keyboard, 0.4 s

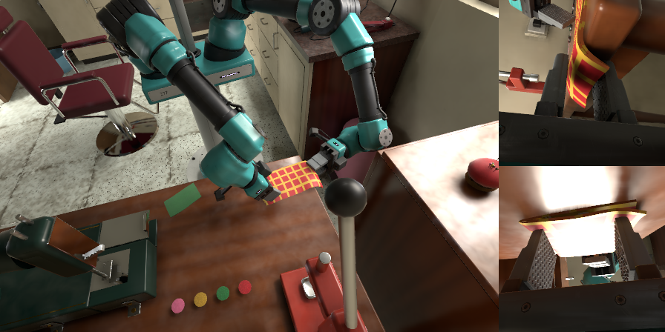R -11 576 385, 47 85 23, -43 -1 90, 60. L 127 603 455, -82 1 -57, 0 100 1, 27. Camera 599, -8 78 62, 99 11 0

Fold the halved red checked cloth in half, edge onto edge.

L> d2 r4 x20
